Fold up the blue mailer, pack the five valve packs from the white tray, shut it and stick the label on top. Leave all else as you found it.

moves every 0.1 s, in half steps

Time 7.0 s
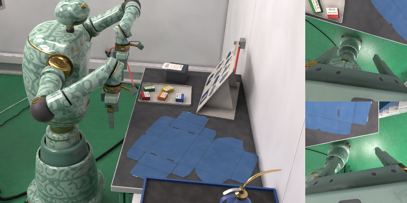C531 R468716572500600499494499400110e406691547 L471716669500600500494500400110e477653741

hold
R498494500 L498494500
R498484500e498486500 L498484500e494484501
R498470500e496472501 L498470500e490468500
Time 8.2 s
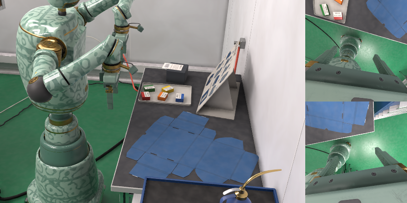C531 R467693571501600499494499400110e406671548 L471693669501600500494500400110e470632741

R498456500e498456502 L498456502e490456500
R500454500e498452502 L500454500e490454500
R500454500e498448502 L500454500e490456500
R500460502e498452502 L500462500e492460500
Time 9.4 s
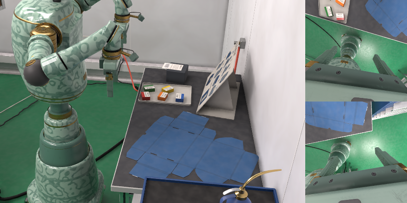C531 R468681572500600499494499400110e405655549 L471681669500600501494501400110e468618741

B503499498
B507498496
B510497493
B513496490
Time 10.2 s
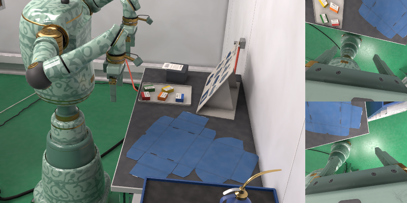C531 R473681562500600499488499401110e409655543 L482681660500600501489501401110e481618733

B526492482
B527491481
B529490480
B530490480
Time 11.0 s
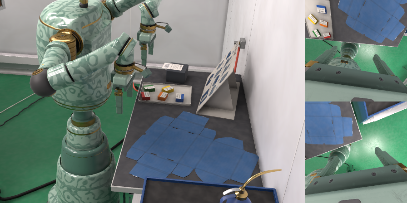C531 R481681542500600499476499403110e415655531 L501681638500600501477501403110e509618711

B529490480
B528491481
B526492482
B524492483
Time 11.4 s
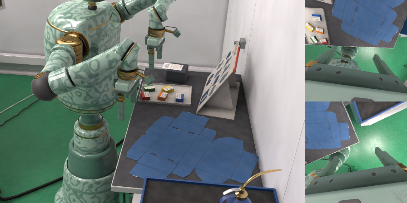C531 R484681534500600499472499404110e418655525 L509681628500600501472501404110e521618699

B522493485
B520494487
B517494489
B514495491
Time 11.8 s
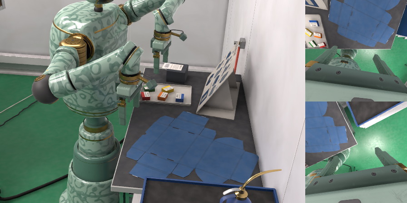C531 R487681526500600499468499405110e420655520 L515681619500600501468501405110e530618690

B511497493
B507498495
B504499497
hold
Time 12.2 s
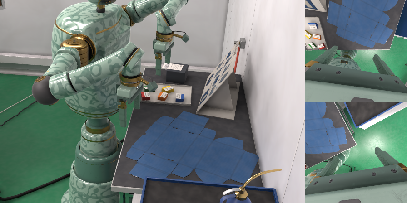C531 R487681523500600499466499406110e420655519 L517681617500600501467501406110e533618686

hold
hold
hold
L496500499498498502500
L489500498497494507500
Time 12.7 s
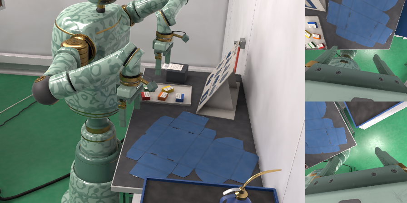C531 R487681523500600499466499406110e420655519 L517681616499600500468500405110e533618686

L483502497496488513500e502502502
L476502494497484517500e503502504
L467500490496480523500e505506503
L461498487494474530500e507510507
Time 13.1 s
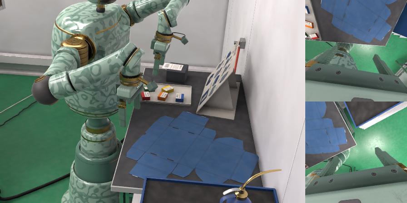C531 R487681524500600499466499406110e420655519 L511682615485599496481493402110e534619687

L456496484494468534500e510512508
L451490481496462540500e512516508
L448482476497456545500e512516510
L447476470498450551500e513518512
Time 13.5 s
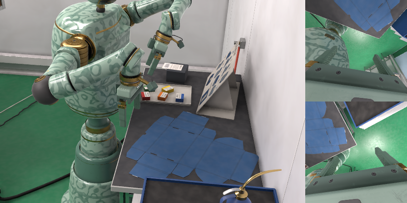C531 R487681524500600499466499406110e420655519 L502680611463592487508489401110e536622689

L448466465501444559500e515522513
L453456460506440564500e515524513
L462444454512436571500e515524515
L475436448515432578500e515526515
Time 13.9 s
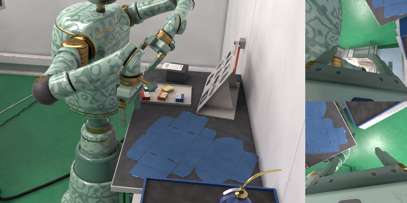C531 R487681524500600499466499406110e420655519 L492670600434566465556512418110e539626691

L493430442521428584500e516526517
L513428440528426590500e516528519
L535428438533426595500e516532521
L557436438538426603500e516534519
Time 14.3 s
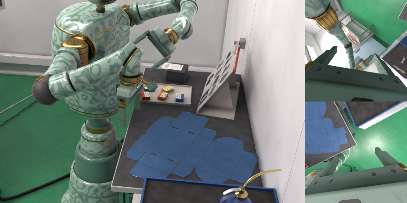C531 R487681524500600499467499406110e420655519 L496655588429530436563567461110e542631694

L582444441542426608500
L604462447545426614500
L620484456546428619500
L630510466549430623500
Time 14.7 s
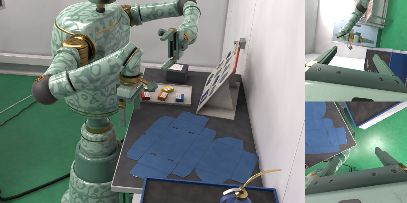C531 R487681524500600499466499406110e420655519 L518649577457506410495600509110e545638698

L637536479549432625500
L633564494547434625500
L628592509549432625500
L618618528553430622500e507536517
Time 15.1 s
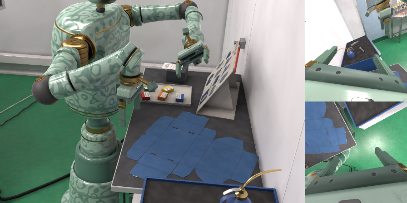C531 R487681524500600499466499406110e420655519 L546665577496519402414550513110e546644702

L599636546553428614500e507540517
L572648563554430599500e505536517
L551642574555436581500e503526514
L530630582554442567500e502524510
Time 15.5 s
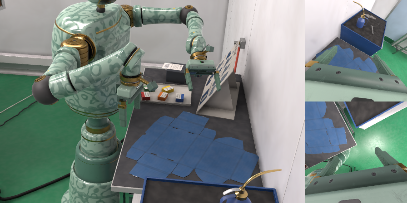C531 R487681524500600499466499406110e420655519 L559694591515558420405486472110e547651706

L513616587554448555500e502520508
L504602591552454545500e501520506
L497586590550460537500e501518504
L491574589547466532500e500518502
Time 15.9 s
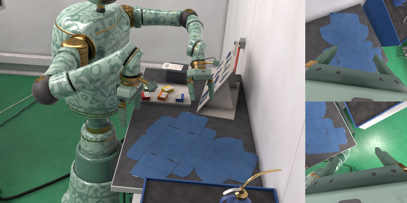C531 R487681524500600499466499406110e420655519 L560712607515583447424475440110e548656708

L486562586544470526500e500516502
L485550580541472522500e500514500
L484540574538476519500e500512500
L485532568533480514500e500510500
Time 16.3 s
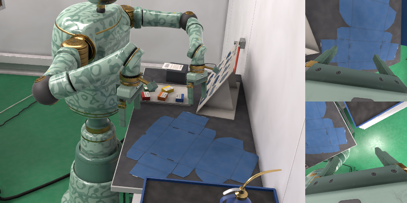C531 R487681524500600499466499406110e420655519 L557724626506597478444485418110e548659709

L487524560529484511500e500510498
L488518551526486509500e500510498
L490514543522490508500e500508498
L492510532517492505500e500506498
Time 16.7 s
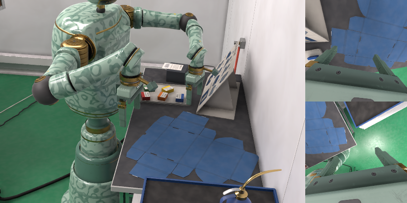C531 R487681524500600499466499406110e420655519 L554728636501600495453496412110e548661710

L494506524513494504500e500504498
L497502515
L498500509504500501500
hold
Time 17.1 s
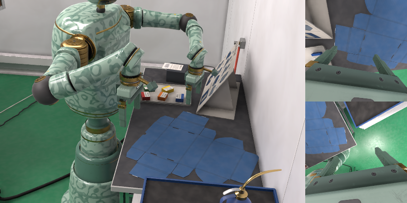C531 R487681524500600499466499406110e420655519 L553728638500600500454500411110e548662710

hold
R503506506 L500502500
R518536529502502500500 L499516496498500500500
R535568554504504499496 L496532493494500503496
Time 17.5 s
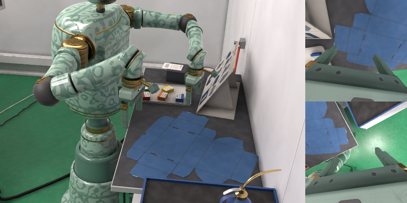C531 R489686528500600500466500406110e421656518 L553731638500600499454499411110e548663709

R546586568506506497500 L496540491494500503500
R548588570506506497497 L498540492494500503500
R548588570506506497500 L496538493494500501500
R546588570506506497500 L495538493494500501496
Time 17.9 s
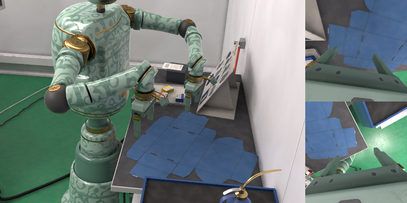C531 R499705542501600504461504408103e429662518 L553739636498600496454495411102e547669709

R546590570506504497500 L497540494494500503500
R546590570506504497497 L499540494494500503500
R548590570505506495500 L497540494494500501500
R546590570505506495500 L497538496494500501500
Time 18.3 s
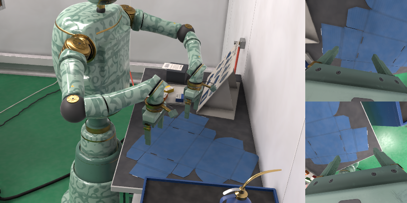C531 R509724557503600508458509410100e440672521 L552748635496600492454491412102e546675709

R544592569506506497500 L497538496494500503500
R541596563506506497500 L499540496494500503497
R535602552505506495500 L500540498494500501497
R526610540 L498540498496500501500
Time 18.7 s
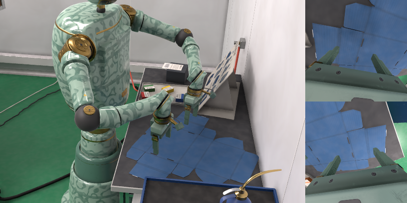C531 R518745569505599512455513412100e450685527 L552757634494599488454487412099e544682709

R515616526502502498500 L498540498
R507614513 L500540498
R501584504e495546525 L500534500
R500548500 L498528502
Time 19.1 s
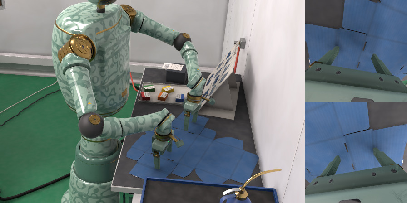C531 R519765572506599513455514412100e452697533 L552765634493599488454486412099e542686708

R500526500 L498522500
R498520500 L500518500
R498520500 L502512500
hold
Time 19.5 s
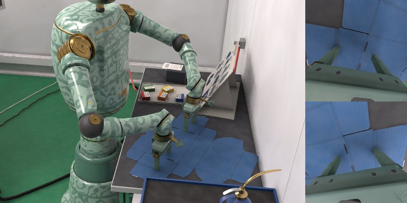C531 R519765572506599510454512412099e452698534 L552767634494599489454487412099e541688707

hold
R498512500 L502508500
R500506500 L500506500496498503500
R506506497506492499500 L493506504496492503500
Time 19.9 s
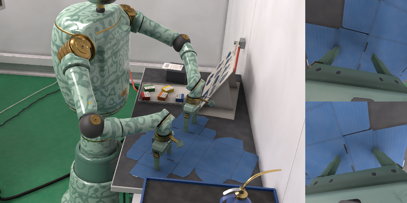C531 R519765572506599511455512412100e452698534 L552767634494599489455487411099e541688707

R511506496506486499500 L482506510496486503500
R517506495506482497500 L472508514496482503500
R521506494504480497500 L470508514496480503500
R522508496504480497500 L470508512499480504500
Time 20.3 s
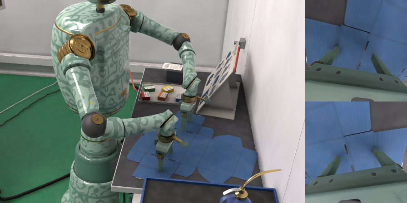C531 R522765571504599511466512407100e454698535 L547766637497599487466487407099e542688711

R520508496504480497500 L470508512499480504500
R520506498506480497500 L469508510497480505500
R520506498506480499500 L469508510497480505500
R520506500504478499500 L469508508497480505500
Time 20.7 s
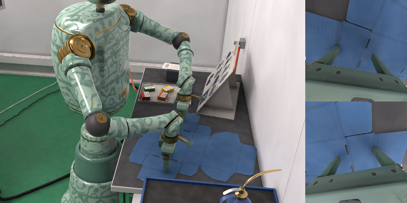C531 R525765570502599512476512404100e458698536 L543766638498599487477487404099e541688714

R518508500504480497500 L469508508499480504500
R513508502506488497500 L478508504
R506504501506494497500 L486504503
R502484502 L492480502
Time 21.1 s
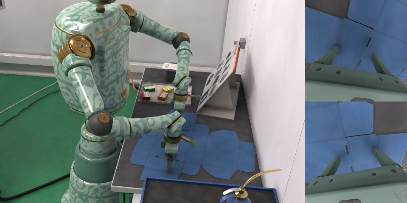C531 R527765570502599512484512402100e460698538 L539766640499599487484487402099e541688715

R502464502 L496456501
R502466500 L500460500
R498484500 L498482500
hold
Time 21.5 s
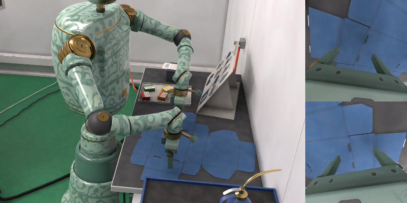C531 R528760570502599514485514402100e459696536 L538760640498599486485486402099e542685716

hold
B501501499
B503509490
B506523475
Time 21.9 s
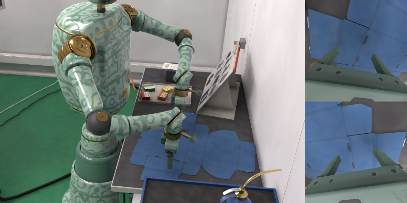C531 R527760570503599514483515402100e459696537 L539760639498599487483486402099e544685716

B508533465
L504502507 B508531466
B505520478
hold
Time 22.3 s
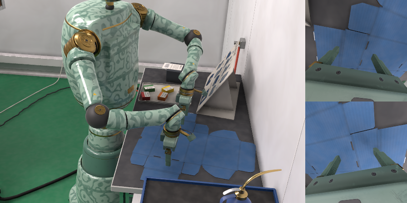C531 R527760573503599514476514404100e455696545 L545760641496599486476486404099e555685717

hold
hold
hold
R501500504
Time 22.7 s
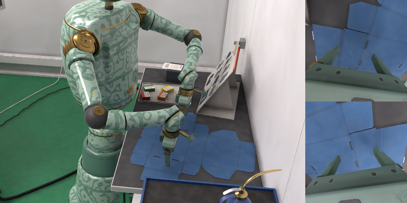C531 R527760573504599514476514404100e455696545 L544760641496599487476486404099e556685717

hold
hold
hold
hold
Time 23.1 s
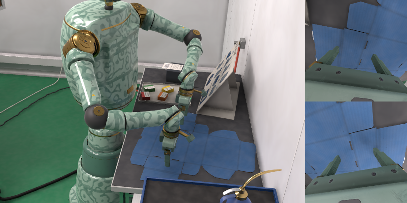C531 R527760573504599514476514404100e455696545 L544760641496599487476486404099e556685717

R542496477498500500500 L545496489502500500500
R583496453496500501500 L587496477504500499500
R599512444496500501500 L605512473504500499500
R584532451496500501500 L590532478504500497500
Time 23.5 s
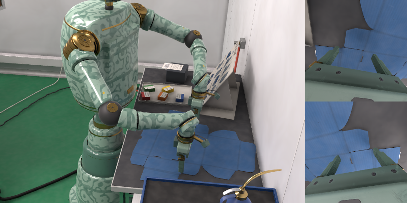C531 R540761565503599512476512404100e467695551 L559761637496599489476488404099e556684712

R547534470496500501500 L553536488
R516528489 L518530497
R500522498 L500524500
R498522500 L498520498
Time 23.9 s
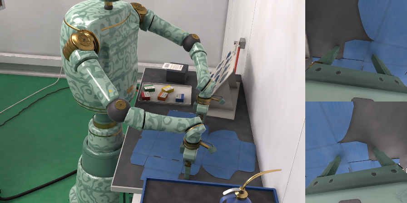C531 R547766561502599510476510404100e475696557 L565767636498599490475489404099e554688708

R498522500
L502512498
hold
hold
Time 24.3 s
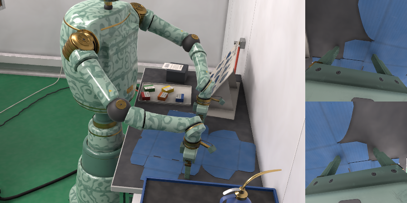C531 R547766561502600507476508403100e475696558 L565768636498600491475491403099e554688707

R498510500 L489510484502500500511
R499504496 L478508472506500499500
R498502488 L477508466
R494504481 L481504463
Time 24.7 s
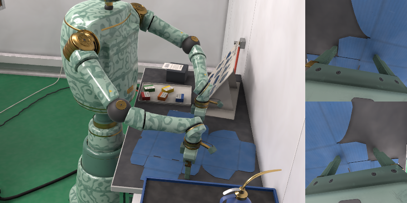C531 R547766560502600509475509403099e475696557 L563768632500600496475496403110e553688701

R493504477 L487502464
R493504473 L489504465
R494506479 L493504473
hold
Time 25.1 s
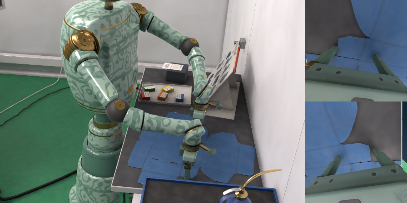C531 R546766558503599510476511404099e474696556 L561768627499600496475496403110e551688696

hold
hold
R498508513496502501510 L506504497
R502510530492502502500 L512504498496502501500
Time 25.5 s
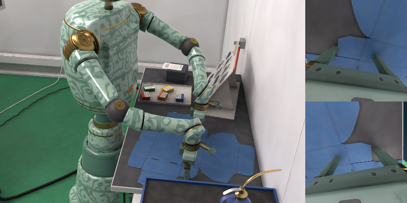C531 R546766558503600509476509403109e474696556 L561768627499600495476495403110e551688696

R502508530494502503500 L511502494
R503504528 L504502489
R503502518
R505498515504500499500 L498498490496502501500
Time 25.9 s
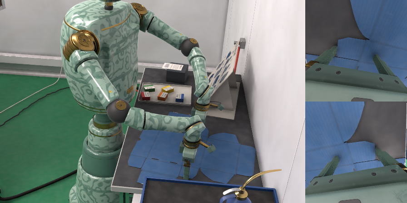C531 R546767561501600504474504403110e474697557 L563768626499600496475496403110e551688695

R505490515 L498490490
R505478517 L496478489
R504468520 L493468487
R505464524508498498500 L491462483492500502500
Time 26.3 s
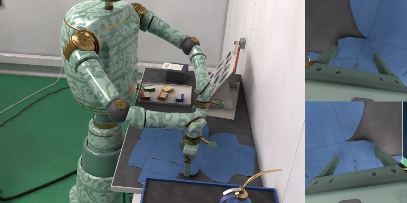C531 R546762562501600503474504403110e474695556 L563764626499600496475496403110e552686696

R507462527512498498500 L489458478488500502500
R510460533513500495500 L488456472487500505500
R509462537515500495500 L487458466487500505500
R510466539516498497500 L487466464487500505500
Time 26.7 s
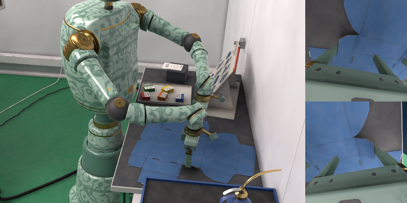C531 R548753566503600509474509404110e474692554 L562755621498600491475490404110e553683696

R510476539516498497500 L487474466485500505500
R508480531517498495490 L491478473485500505490
R499482496519498494500 L500480508483500505500
R489484463521500494500 L508480539481500506500
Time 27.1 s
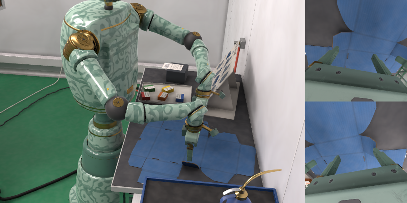C531 R548749568505598519475519405100e474691553 L561750620495598482475481405100e554681699

R491488463515500495500 L512486538484500503500
L503492518
R498496498
hold
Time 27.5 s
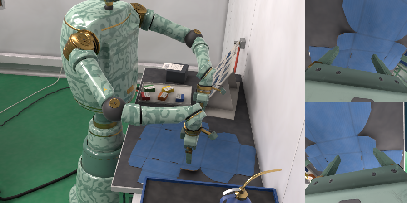C531 R547747564506597523476524406100e471691551 L562748624494597476475476406100e556682707

hold
hold
hold
hold
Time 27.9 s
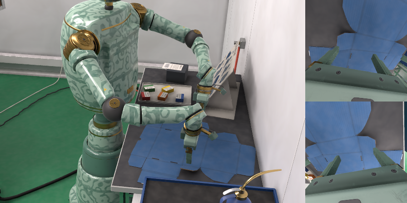C531 R547747564507597523476524406100e471691551 L562748624494597476475476406100e556682707

R491520473508502498490 L512520528492502502490
R484540452514504497485 L520540551487502505485
R486554462514502497500 L517554544487500505500
R496552489511500496495 L507552515488500502495
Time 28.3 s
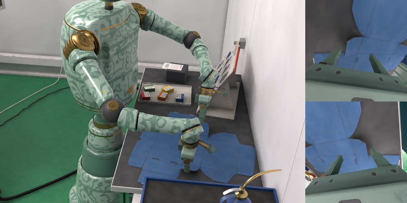C531 R545756557508595532475533409080e470693551 L565757631491595469475468409080e555687716

R500538512 L496536489e493518493
R507514525502500498495 L493514473498500500495
R508494529498500500500 L490494471502500500500
R505484526494500501487 L491482477504500499487
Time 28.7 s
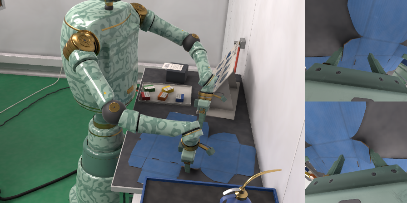C531 R546758562509594532475533409063e470696553 L564759626491594468475467409063e554689713

R507480523490500502500 L491480477507500496500
R506484521487500505468 L494484479511500496494
R503494516479500506500 L491490475513500495500
R502506512469500510468 L491494473514500497494
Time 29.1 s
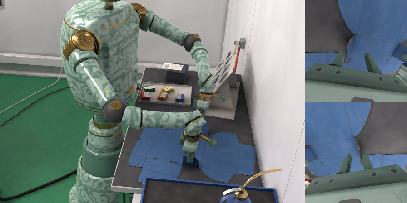C531 R547755565506597522474523406030e472694553 L562757622493597475474474407056e554686705

R499512506465500511500 L491498475510500498500
R501514504467500510500 L494504479506500499500
R498514502479500506500 L498504488
R498514498491500504500 L499500494
